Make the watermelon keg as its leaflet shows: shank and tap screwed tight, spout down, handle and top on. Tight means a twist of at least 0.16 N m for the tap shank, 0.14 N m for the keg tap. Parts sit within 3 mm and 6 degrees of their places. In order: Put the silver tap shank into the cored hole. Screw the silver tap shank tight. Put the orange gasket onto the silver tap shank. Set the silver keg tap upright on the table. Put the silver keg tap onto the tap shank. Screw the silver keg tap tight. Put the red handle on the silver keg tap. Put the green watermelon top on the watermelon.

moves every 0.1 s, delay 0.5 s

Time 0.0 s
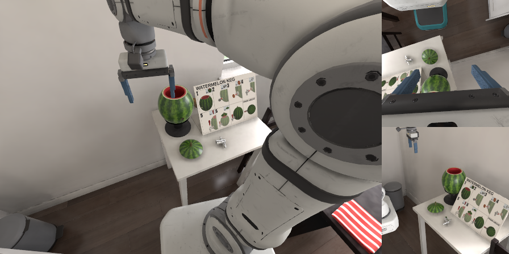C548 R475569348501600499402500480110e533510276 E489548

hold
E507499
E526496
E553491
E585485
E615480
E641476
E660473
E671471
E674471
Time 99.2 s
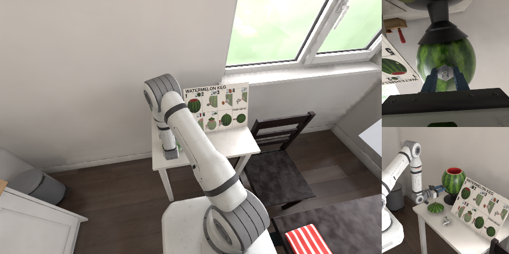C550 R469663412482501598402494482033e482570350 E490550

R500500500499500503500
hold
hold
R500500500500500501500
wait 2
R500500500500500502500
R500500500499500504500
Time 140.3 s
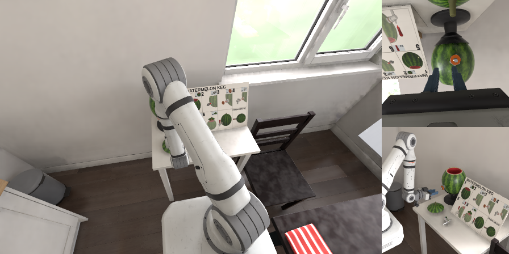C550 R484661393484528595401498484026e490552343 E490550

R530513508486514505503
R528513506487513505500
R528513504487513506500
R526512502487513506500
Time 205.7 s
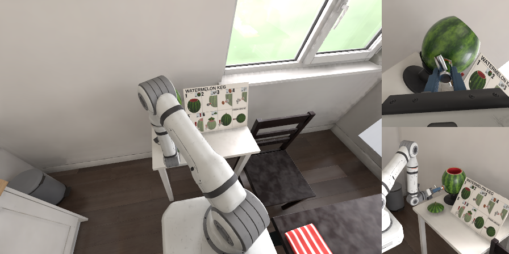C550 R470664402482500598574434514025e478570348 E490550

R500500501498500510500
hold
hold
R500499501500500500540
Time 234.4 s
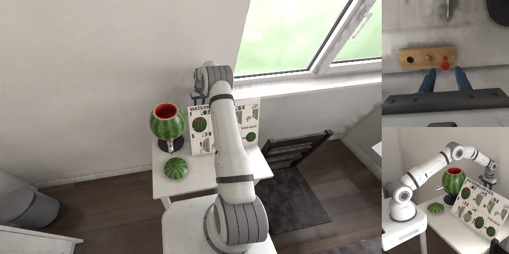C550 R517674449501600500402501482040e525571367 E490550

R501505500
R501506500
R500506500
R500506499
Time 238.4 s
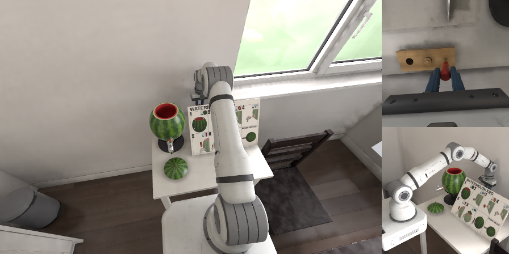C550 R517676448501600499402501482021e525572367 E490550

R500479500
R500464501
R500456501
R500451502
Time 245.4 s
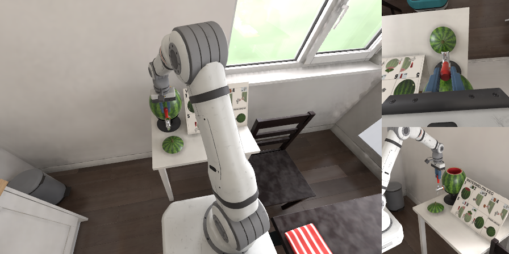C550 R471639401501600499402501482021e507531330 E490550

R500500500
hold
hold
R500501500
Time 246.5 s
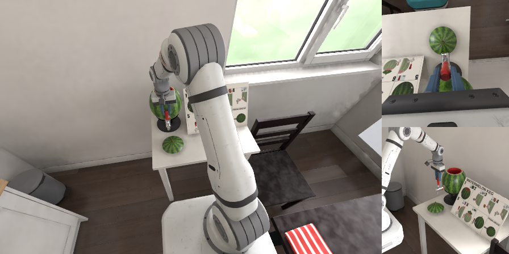C550 R471643400501600499402501482021e506532331 E490550

R500502500
R500502499
R500502499
R500502500
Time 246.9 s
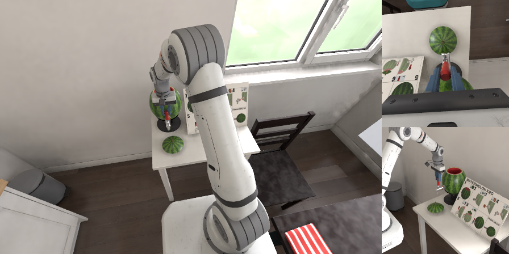C550 R471644401501600499402501482021e506533332 E490550

R500502500
R500500500
hold
hold
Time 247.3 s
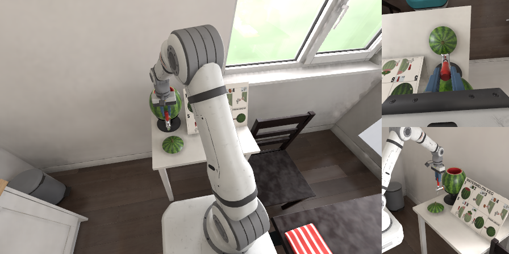C550 R471645400501600499402501482021e506533332 E490550

hold
hold
hold
hold
hold
R500501500
hold
R500502500
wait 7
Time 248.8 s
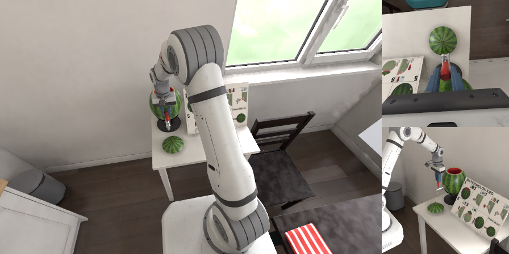C550 R471645401501600500402501482021e505533333 E490550

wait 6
R500503500
hold
hold
R500504500
R500504501
R501503501
R501503500
R501503499
R501504498
R500503498
R499503498
R500503499
hold
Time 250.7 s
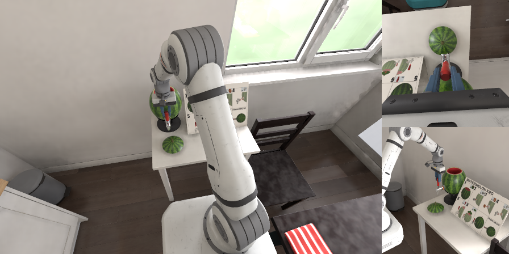C550 R471645401500600500402500482021e506533332 E490550

R501503500
hold
hold
R500504499
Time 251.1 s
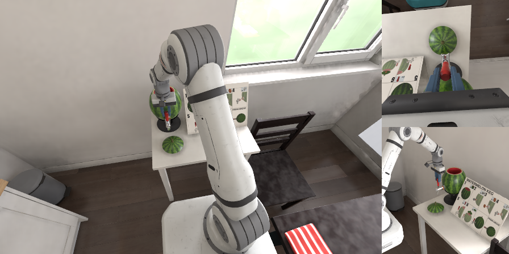C550 R471645400501600500402501482021e505533332 E490550

R499504500
R499503500
R500503500
hold
hold
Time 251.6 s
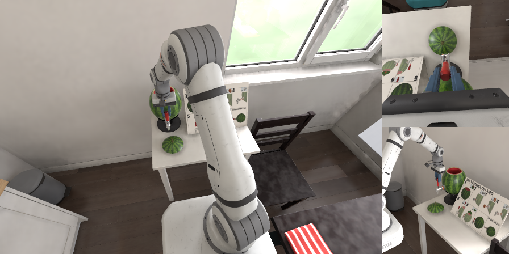C550 R471645400500600500402500482021e506533332 E490550

hold
R500504500
R499504501
R499503502
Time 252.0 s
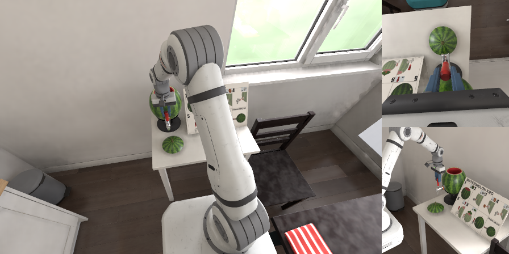C550 R471645400501600500402501482021e505533333 E490550

hold
R500503501
R500504500
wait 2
R500503500
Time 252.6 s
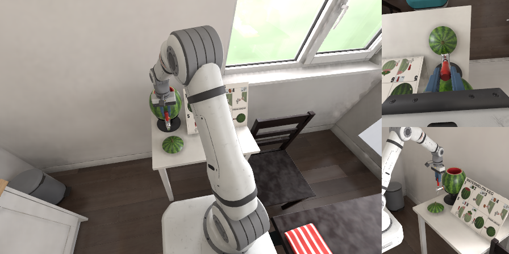C550 R471645401501600499402501482021e505533333 E490550

hold
R500504500
R501504500
R502504500
R501503500
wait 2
R500504500
R501504499
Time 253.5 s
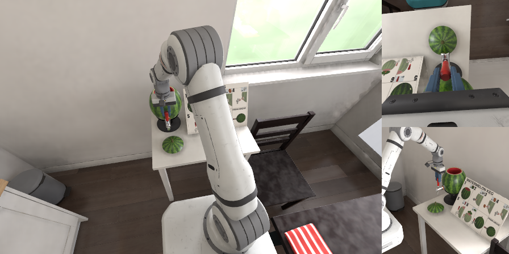C550 R471645401501600500402500482021e505533333 E490550

R502504499
hold
R503504498
R502503497
R502503496
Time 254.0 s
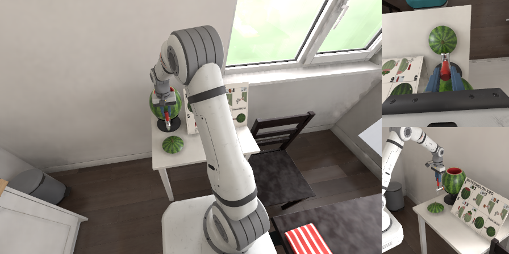C550 R471646401501600500402500482021e505533333 E490550

R500501497
R500502498500500500500
R500503500
R500504500500500501500
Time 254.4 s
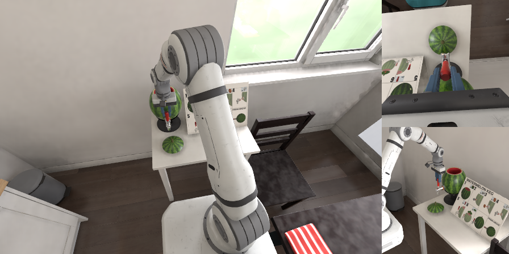C550 R472646400500600500402500482021e506533333 E490550

R500504500501500501500
R500505500
R499505500
R499506501
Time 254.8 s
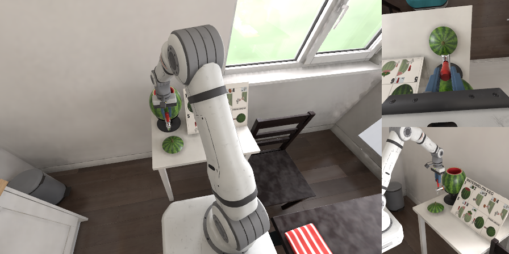C550 R472647400501600500402501482021e506533333 E490550

R500505500
R500506500
hold
R500506500
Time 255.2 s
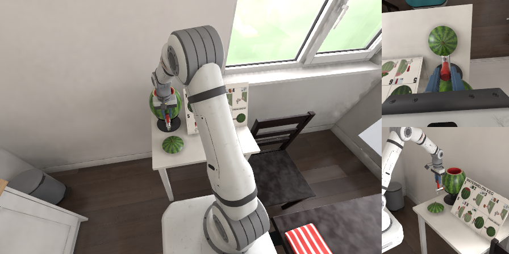C550 R472649400500600501402500482021e506533333 E490550

R500506501
hold
R500505500
hold
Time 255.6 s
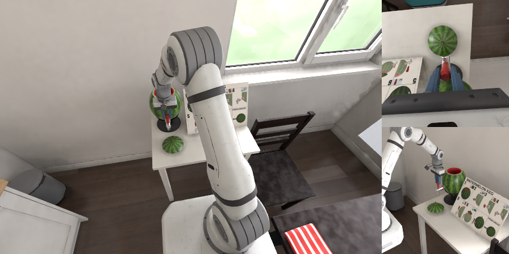C550 R472650400500600501402500482021e505534334 E490550

hold
R500500501
hold
hold
hold
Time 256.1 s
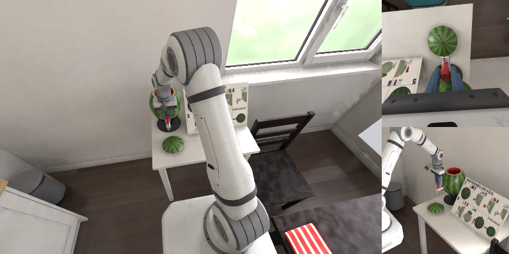C550 R472650400500600501402500482021e505534334 E490550

hold
R500501499
hold
R500500499
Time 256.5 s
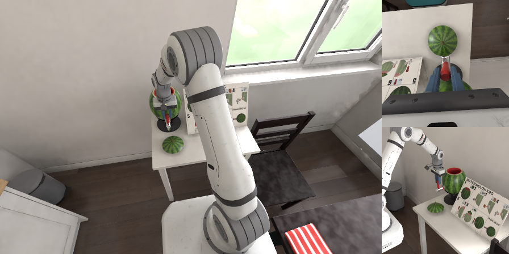C550 R472650400500600501402500482021e505534334 E490550

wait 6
R500499499
hold
hold
hold
R500499500
hold
hold
hold
R500499500
R500498500
hold
hold
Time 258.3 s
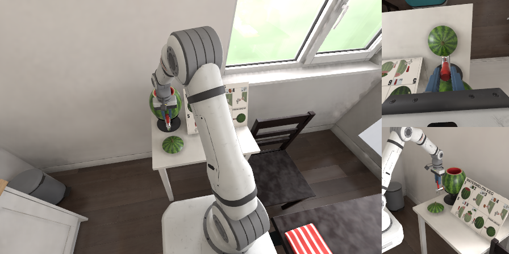C550 R472650400500600501402500482021e505534333 E490550

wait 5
R500498499
R500496499
R500494500
R500494500
R501494500
R500494500
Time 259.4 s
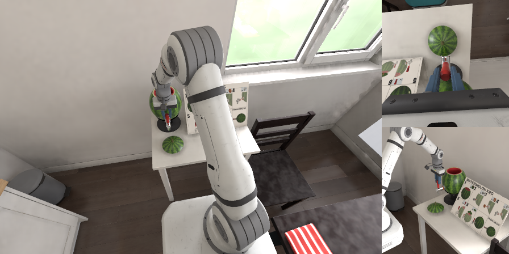C550 R472649400500600501402500482021e505534333 E490550

R500493500
R499493500
hold
hold
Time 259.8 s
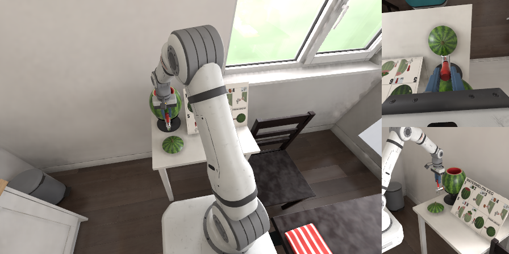C550 R472647400500600501402500482021e506533332 E490550

hold
hold
hold
R501501500
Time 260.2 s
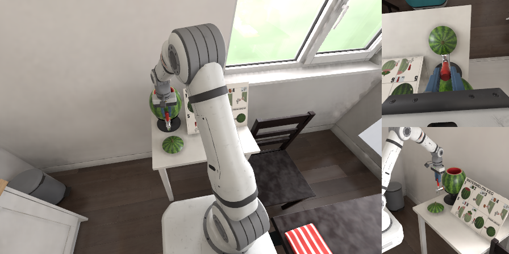C550 R472645400500600501402500482021e506532331 E490550

R500502500
R500503500
R500503499
R500503499
R500502500
R500502500
